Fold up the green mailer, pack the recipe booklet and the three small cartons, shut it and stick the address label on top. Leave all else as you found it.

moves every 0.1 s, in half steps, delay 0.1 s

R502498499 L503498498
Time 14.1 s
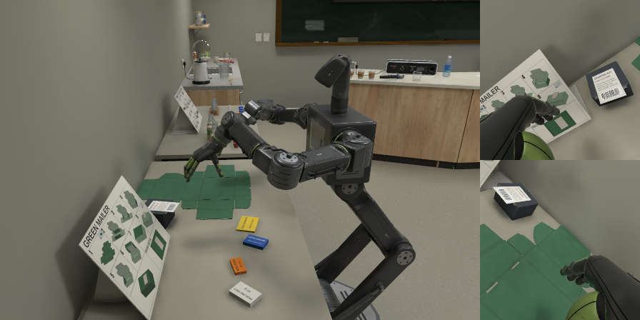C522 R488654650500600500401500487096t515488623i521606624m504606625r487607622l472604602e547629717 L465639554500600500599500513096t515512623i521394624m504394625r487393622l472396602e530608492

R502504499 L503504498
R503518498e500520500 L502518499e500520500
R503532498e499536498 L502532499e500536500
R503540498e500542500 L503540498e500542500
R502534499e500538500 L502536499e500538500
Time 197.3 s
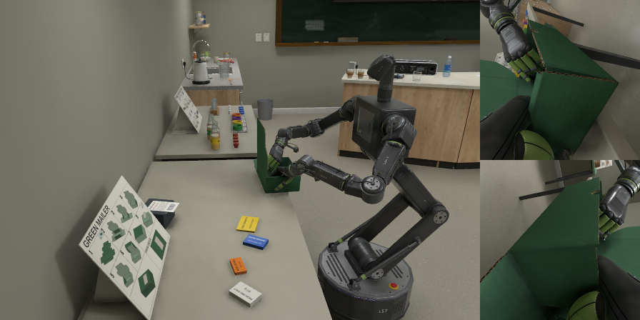C522 R534699701436576490510496401001t515529623i520545621m504545624r488547621l472587610e612669782 L540697643441581498509504400006t515465624i520444624m504443625r487444622l472443609e626666575

R491512501499500506500t500499500l500503499 Lt500492498m500500499l500501500
Rm500500499 Lm500501500r500502499
R496510500500500504500t500498501
hold
Lt500493498
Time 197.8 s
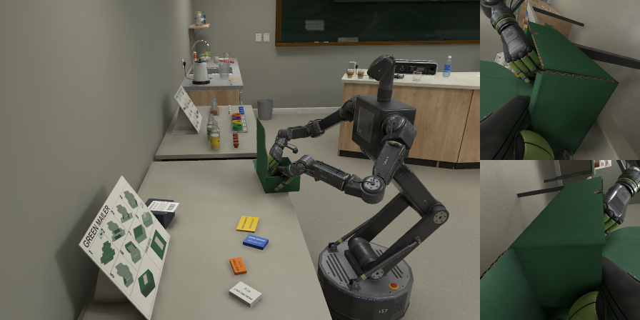C522 R532698701433574490511496401004t515527623i520546622m504545625r488547622l472588609e612669782 L540697644441581498509504400006t515465624i520444625m504443625r487444622l472444610e626666575

Lt500495499
Li501500500m500500499
Lt500496499
L499504498t500497499i500499500m500499500
L499508498
L501512497t500496499l501501500
R499512498 L500516496t500494498i500501499m500501500
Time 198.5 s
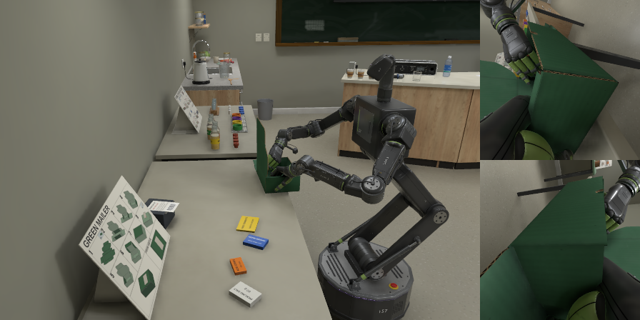C522 R532698701433573490511496401005t515526624i520547622m504545624r488547622l472589609e612669782 L540697644441581499509505400008t515466624i521443625m504443624r487444622l472444610e626667575

L500520496
L500526496t501493498i500502500l501502499
L498530494m500501500
L500532493499502503500
L500534493l500501500
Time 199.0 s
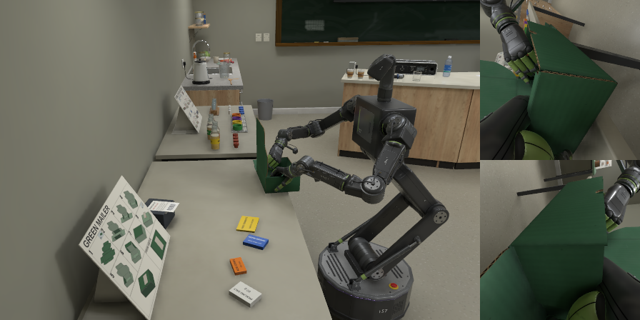C522 R532698701433573490510496401005t515526624i520547622m504545624r488547622l472589609e612669782 L540698644441581499509505401007t514466624i521444625m504444625r487445622l472445609e626667576

L499536491
hold
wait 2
R499508498t501508498i500501501m500498499r500499499 L500524496t502486496i500505498m500502499
R497506499t502519494i500495498m500495497r500498499l500501500 L499514498499500503500t504475490i499510495m500505497r501504499l501502499
R497502499t503528489i500490495m501492496r500497498l500499500 L498502501t505468485i499514493m501507496r501505498
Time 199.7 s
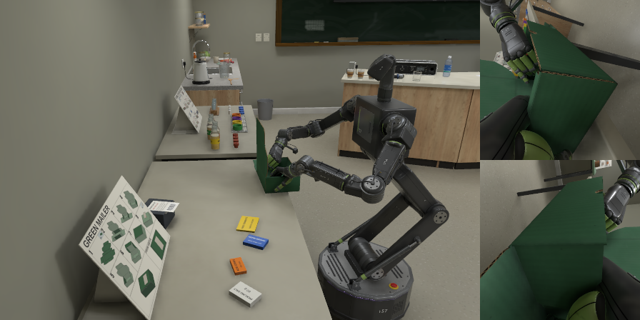C522 R532698702433573490511496401002t516529623i520547623m504545624r488546621l472589609e612669782 L540698644442582498510504401005t514465624i521445625m504444625r487445622l472444610e626667576

R497498502m501491495r501496498 L499492503502502503500
Rt502521492 L499490503t505469485i500514494m500507497
Rr501496498l500499500 Lm500507497
R503502501m500490494 L502492499
R505502497500502500500l500498500 L502494496
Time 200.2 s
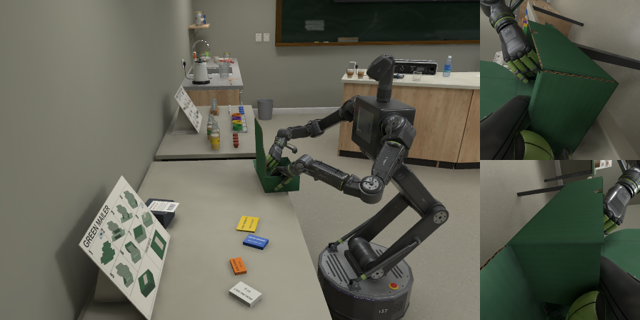C522 R532698701433573490511496401000t517533622i523545622m506545624r488545621l472587609e612669782 L539697644442582498509504401004t515464624i522445624m504445624r488445622l472444609e626666576

R509502492500504500500 L503496491502502503500
R513500487500504500500 L505496485502504503500
R515500486500506500500 L505496482503506501500
R515500486t501522491i497492496l500499500 L505496482
R511500488498504501500 L505496485501504502500
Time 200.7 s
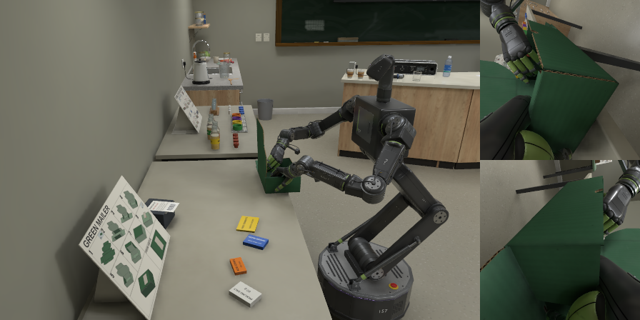C522 R534698699432573492507496400000t517533622i522545622m504545624r488545621l472585609e612671781 L540697641442582500506504400004t515464624i522445624m504445624r488445622l472444609e627665574

R510500489498504501500 L505496490
L503498493
R503500498
R503500501
hold
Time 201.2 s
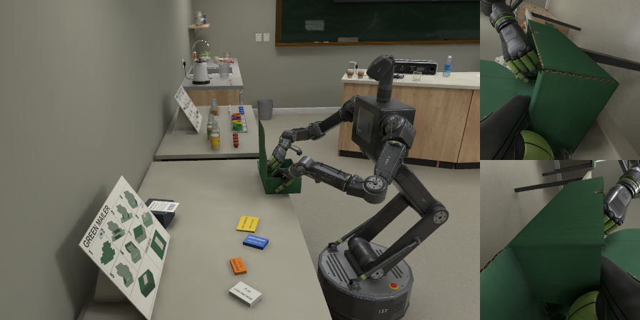C522 R535698697432573493506496400000t516533622i519546622m504545624r488545621l472584609e613672780 L540697639442581500505504400004t515464624i522445624m504445624r488444622l472444609e628665573

L502498499503500501500
Rt501521492m501489493r501496498l500499500
hold
Rt500515495i501493497m501492495r501497498 L504496500t503476490i498511495m500505497
Rt500506498i500498499m500497498r500499499l500501500 L504494500503502501500t501492497i499504498m500502499r500502499l500501500
Rt500499500i500501500m500501500r500501500l500502500 L504490500t500501500i500499500m500499500r500499500l500499500
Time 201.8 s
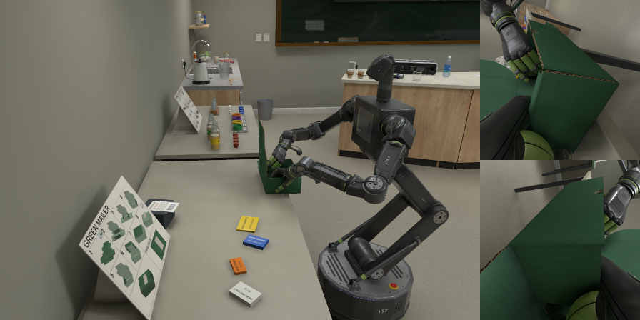C522 R536698697432573493506496400000t516533622i519546622m504545624r488545621l472583609e613672780 L540697639442581501505504400004t515464624i522445624m504445624r488444622l472444609e628665573

Rt500497500i499503500m500503500r500503500l500504500 L510482501504504500500t500503500i501497500m500497500r500496500l500498500
R501496502t500496500i499506500m500505500r500505500 L516474502506506498500t500504500i501495500m500494500r500495500l500495500
R504486502t500483501i499523502m500525500r500529500l500511497 L521460503506504494500t500515500i501483501m500483501r500486500l500483500
R509476503t500474501i500528503m500534502r500531501l501513495 L522444505503502486500t500529499i499475501m500478501r500474500l500475501
R514464507500500500500t500481501i502524502m500525500r500526501l500510496 L520428513501500480500t500534500i499464501m500467501r500466500l497468498
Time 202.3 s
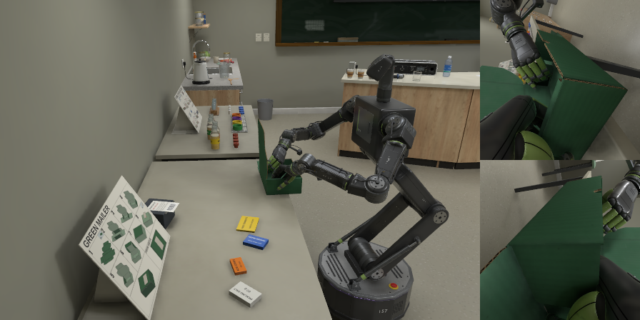C522 R536697697432573493506496400013t516526623i518554623m504554625r487555621l472590609e613672781 L543691639444583505502507400019t515471624i523438625m504437625r487438622l472437610e629663571

R516454511t499494501i502515501m500514500 L518422524499498477500i499474500l499476496
R522440512t499503500r500506500l500501500 L514432543496498476500t500512500i499485499m500483499r500484499l501486495
R529432512i501504500m500503500l500497501 L508454564496496476500m500493499l502494497
R538432518497500499500t500502500l500495502 L502480577497496481500
R548436526495500496500l500495502 L502504580497498488500i500499500
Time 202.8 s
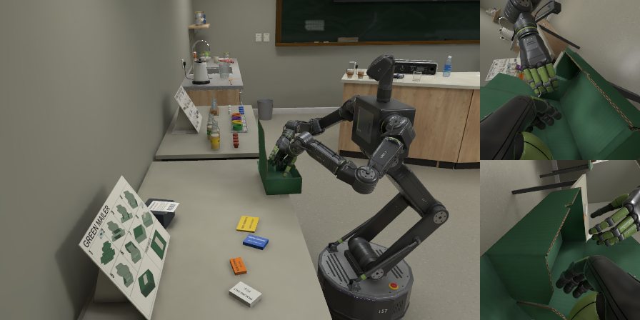C522 R541684700432573493505496400056t515511624i520581625m504582625r487582622l472599605e613667785 L548674648463593503505505400087t515505624i521403625m504403625r487402622l473405607e616654576

R557454540490498492500l500494503e537472550 L501534564498498494500
R562474548484498489500l501491503 L502558539
R564488554482498488500l501491502 L502576518500500500500e509530511
R560492552485498488500 L502580506
R546496537487498491500 L502570499
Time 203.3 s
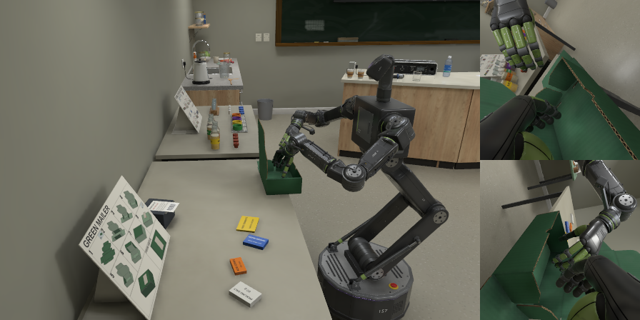C522 R557673711438577484506484401056t515511624i521582625m504582625r487583622l473587609e626657801 L548686663469595501506503400089t515505624i521401625m504402625r487401622l473404607e611659585

R529498522491498494500 L502554499
R514498510 L501538497
R504498502 L501526497
L503516498
L502518496
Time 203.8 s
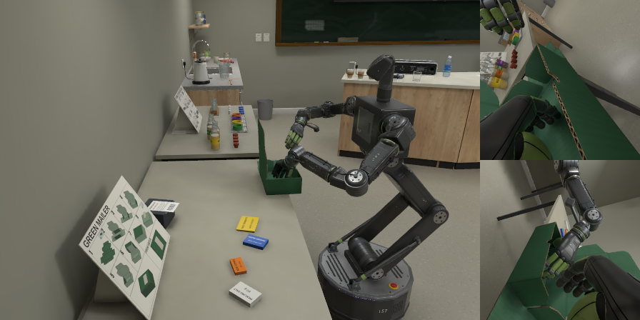C522 R564673716442578478506477403056t515511624i521582625m504582625r487583622l473585609e635647808 L548699663469595501506503400090t514506624i521402625m504402625r487401622l473404607e614664586

L501518494t502497500
Lt503497501
Lt503496501
Lt504496501
Lt504496501
Lt504495501
R501498497 Lt505495501i502501500
hold
R502498499 Lt505494502i502501501
